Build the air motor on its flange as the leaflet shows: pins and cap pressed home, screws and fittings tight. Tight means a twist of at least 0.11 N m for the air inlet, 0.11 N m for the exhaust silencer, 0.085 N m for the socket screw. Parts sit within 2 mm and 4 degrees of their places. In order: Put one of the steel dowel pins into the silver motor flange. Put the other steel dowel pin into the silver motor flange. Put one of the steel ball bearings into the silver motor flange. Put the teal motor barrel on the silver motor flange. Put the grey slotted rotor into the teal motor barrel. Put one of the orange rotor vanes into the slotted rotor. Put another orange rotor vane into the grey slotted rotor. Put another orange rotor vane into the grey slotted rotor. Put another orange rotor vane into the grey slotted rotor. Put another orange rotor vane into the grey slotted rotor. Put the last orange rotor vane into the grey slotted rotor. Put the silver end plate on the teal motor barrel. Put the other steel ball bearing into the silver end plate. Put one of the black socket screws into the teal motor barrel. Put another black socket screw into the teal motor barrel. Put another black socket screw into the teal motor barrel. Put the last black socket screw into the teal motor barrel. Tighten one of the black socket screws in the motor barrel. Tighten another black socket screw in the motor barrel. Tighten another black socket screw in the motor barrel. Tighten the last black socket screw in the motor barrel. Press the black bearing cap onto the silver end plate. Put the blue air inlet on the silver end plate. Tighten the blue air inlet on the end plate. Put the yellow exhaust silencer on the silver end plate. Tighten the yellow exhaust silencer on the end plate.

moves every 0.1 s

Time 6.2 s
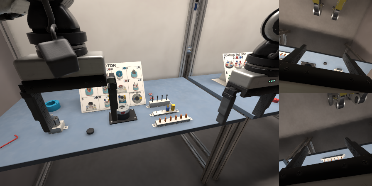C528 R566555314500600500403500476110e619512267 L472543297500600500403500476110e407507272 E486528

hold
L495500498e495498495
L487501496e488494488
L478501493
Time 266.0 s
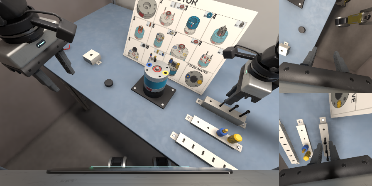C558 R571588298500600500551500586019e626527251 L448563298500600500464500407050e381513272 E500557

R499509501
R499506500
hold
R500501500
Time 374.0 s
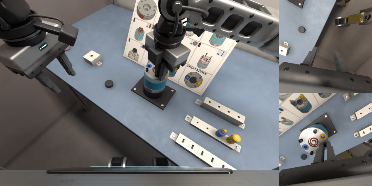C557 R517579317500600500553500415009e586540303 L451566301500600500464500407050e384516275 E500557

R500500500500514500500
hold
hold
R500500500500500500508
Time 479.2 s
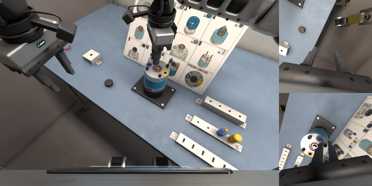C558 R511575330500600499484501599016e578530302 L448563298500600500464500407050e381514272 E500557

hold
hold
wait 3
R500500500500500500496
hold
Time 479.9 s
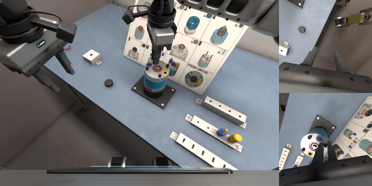C558 R511575330500600499485501599012e578530302 L448563298500600500464500407050e381514272 E500557

R500500500500500500497
hold
R500500500500500500497
hold
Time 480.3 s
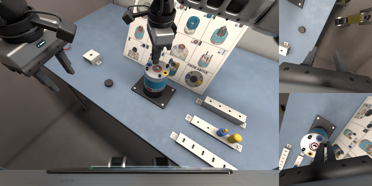C558 R511575330500600499485501599009e578530302 L448563298500600500464500407050e381514272 E500557

hold
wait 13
R500500500500509500500
R500500500500525500500
R500500500500536500500
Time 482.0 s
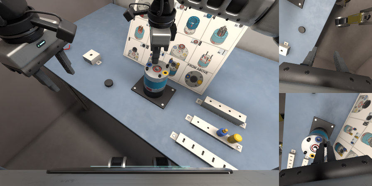C558 R511575330499600499509501600009e578530302 L448563298500600500464500407050e381514272 E500557

R500500500500539500500
R500500500500539500500
R500500500500539500500
R500500500500539500500
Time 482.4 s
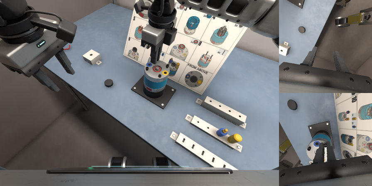C558 R511575330499600499564501577009e578531302 L448563298500600500464500407050e381514272 E500557

R500500500500539500500
R500500500500540500500
R500500500500540500500
R500500500500539500500
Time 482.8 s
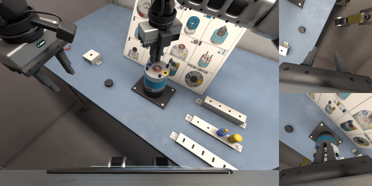C558 R511576330499600500596501528009e578531302 L448563298500600500464500407050e381514272 E500557

R500500500500539500500
R500500500500539500500
R500500500500539500500
R500500500500539500500
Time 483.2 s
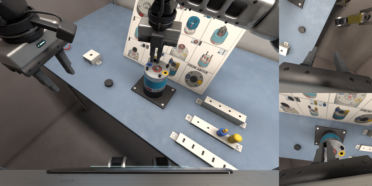C558 R511576330499600501595501469009e578532302 L448563298500600500464500407050e381514272 E500557

R500500500500539500500
R500500500500539500500
R500500500500540500500
R500500500500540500500
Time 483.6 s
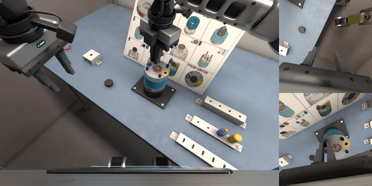C558 R511576330500600501561501421009e577533302 L448563298500600500464500407050e381514272 E500557

R500500500500539500500
R500500500500539500500
R500500500500530500500
R500500500500514500500
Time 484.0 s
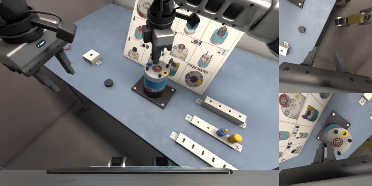C558 R511576330500600501516501401009e577534302 L448563298500600500464500407050e381514272 E500557

R500500500500504500500
hold
hold
R500500500500500500507
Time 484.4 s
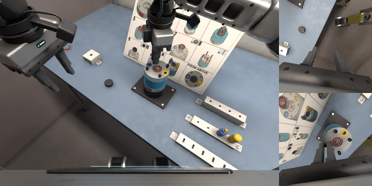C558 R511576330500600501515501401009e577534302 L448563298500600500464500407050e381514272 E500557

hold
hold
hold
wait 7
R500500500500493500500
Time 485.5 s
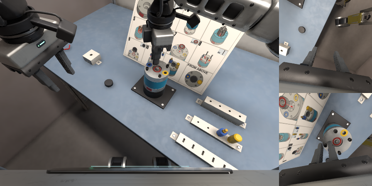C558 R511576330500600501516501401016e577534302 L448563298500600500464500407050e381514272 E500557

R500500500500481500500
R500500500500472500500
R500500500500469500500
R500500500500470500500
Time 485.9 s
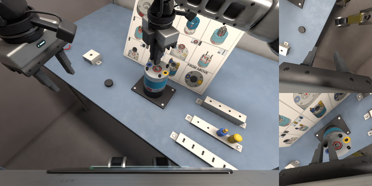C558 R511576330500600501554501416016e577533302 L448563298500600500464500407050e381514272 E500557

R500500500500470500500
R500500500500469500500
R500500501500469500500
R500500501500470500500
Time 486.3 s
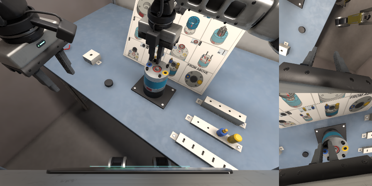C558 R511576330499600501586501450016e577533302 L448563298500600500464500407050e381514272 E500557

R500500500500470500500
R500500500500470500500
R500500500500470500500
R500500500500470500500
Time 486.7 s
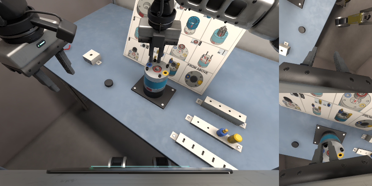C558 R511576330499600500600501493016e577532302 L448563298500600500464500407050e381514272 E500557

R500500499500469500500
R501500499500469500500
R500500500500470500500
R500500500500470500500
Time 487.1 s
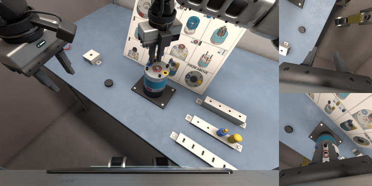C557 R515576334499600500593501537016e581532306 L451564303500600500463500407050e384514278 E500557

R500500500500469501500
R500500500500470501500
R500500500500470500500
R499500500501469500500
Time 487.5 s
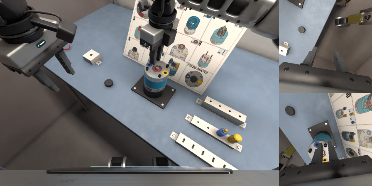C557 R515576334499600499566501575016e581532306 L451564303500600500463500407050e384514278 E500557

R499500500501469500500
R500500500500470500500
R500500500500470500500
R500500500500470500500
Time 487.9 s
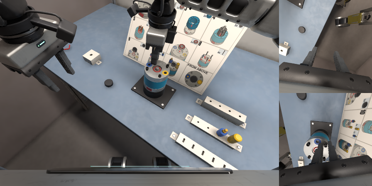C558 R511576330499600500524501597016e578531302 L448563298500600500464500407050e381514272 E500557

R500500500500470500500
R500500500500469500500
R500500500500476500500
R500500500500489500500
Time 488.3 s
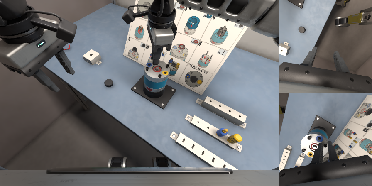C558 R511576330499600499486501599016e578530302 L448563298500600500464500407050e381514272 E500557

hold
hold
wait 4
R500500501500500500496
hold
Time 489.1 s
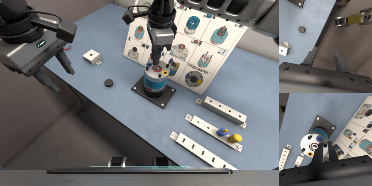C558 R511576330499600499485501599012e578530302 L448563298500600500464500407050e381514272 E500557

R500500500500500500497
hold
R500500500500500500497
hold
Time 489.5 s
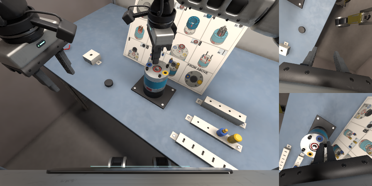C557 R515576334499600499486501599009e581531306 L451564303500600500463500407050e384514278 E500557

hold
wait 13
R500500500500509500500
R500500500500525500500
R500500500500536500500
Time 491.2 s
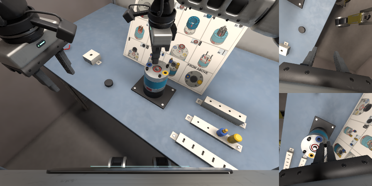C558 R511576330499600499503501600009e578530302 L448563298500600500464500407050e381514272 E500557

R500500500500539500500
R500500500500539500500
R500500500500539500500
R500500500500539500500
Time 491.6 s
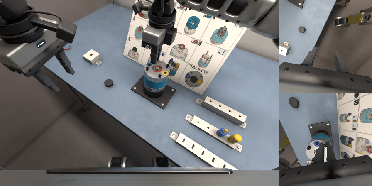C558 R511576330499600500558501581009e578531302 L448563298500600500464500407050e381514272 E500557

R500500500500539500500
R500500500500540500500
R500500500500540500500
R500500500500539500500
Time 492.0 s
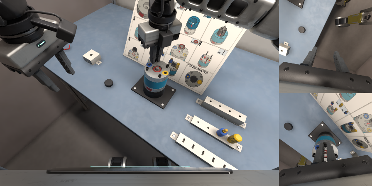C558 R511576330499600501594501534009e578532302 L448563298500600500464500407050e381514272 E500557

R500500500500539500500
R500500500500539500500
R500500500500539501500
R500500500500539501500
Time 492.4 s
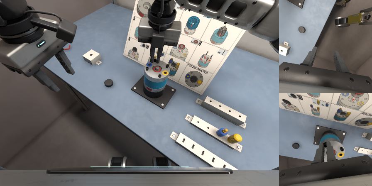C558 R511576330499600501597501476009e578533302 L448563298500600500464500407050e381514272 E500557

R500500500500539500500
R500500500500539500500
R500500500500540500500
R500500500499540500500
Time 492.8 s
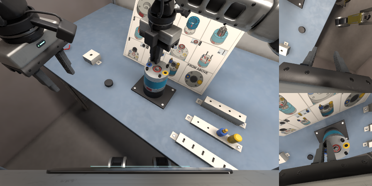C558 R512576330500600502566501425009e577534302 L448563298500600500464500407050e381514272 E500557

R500500500499539500500
R500500500500539500500
R500500500500530500500
R500500500500514500500
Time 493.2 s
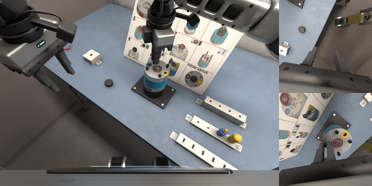C558 R512576330500600501518501402009e577534302 L448563298500600500464500407050e381514272 E500557

R500500500500504500500
hold
hold
R500500500500500500507
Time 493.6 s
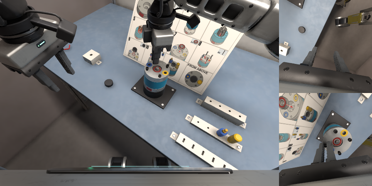C558 R512576330500600501514501401009e577535302 L448563298500600500464500407050e381514272 E500557

hold
hold
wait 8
R500500500500493500500
R500500500500481500500
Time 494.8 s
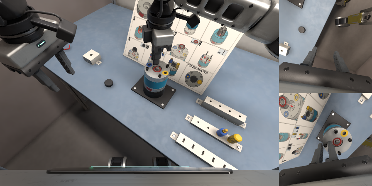C558 R512576330500600501518501402016e577534302 L448563298500600500464500407050e381514272 E500557

R500500500500472500500
R500500500500469500500
R500500500500470500500
R500500500500470500500
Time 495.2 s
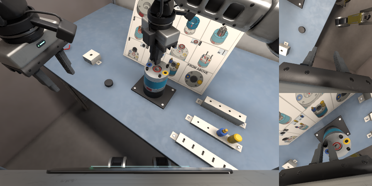C558 R511576330500600501559501419016e577534302 L448563298500600500464500407050e381514272 E500557

R500500500500469500500
R500500500500470500500
R500500500500470500500
R500500500500469500500
